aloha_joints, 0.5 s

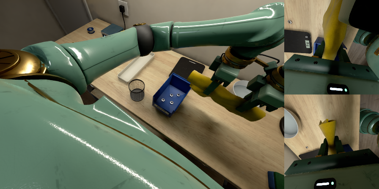R joints 88 35 -81 105 130 -120 22, 433 -136 197, -5 0 -100, -100 0 5, 22. L joints 78 5 -69 85 130 -140 40, 434 -20 200, -8 0 -100, -100 0 8, 41. Torso joints 404. Base. Head 38 60. Camera 97 41 544, 39 31 -87, 61 -79 0
[1.369, 0.084, -1.200, 1.485, 2.275, -2.437, 0.695, 0.38, 1.529, 0.602, -1.421, 1.837, 2.263, -2.097, 0.376, 0.20, 0.404, 0.000, 0.000, 0.000, 0.662, 1.048]

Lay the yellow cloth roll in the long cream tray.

[1.369, 0.084, -1.199, 1.485, 2.276, -2.438, 0.694, 0.35, 1.530, 0.602, -1.421, 1.836, 2.264, -2.097, 0.376, 0.17, 0.404, 0.000, 0.004, 0.000, 0.662, 1.048]
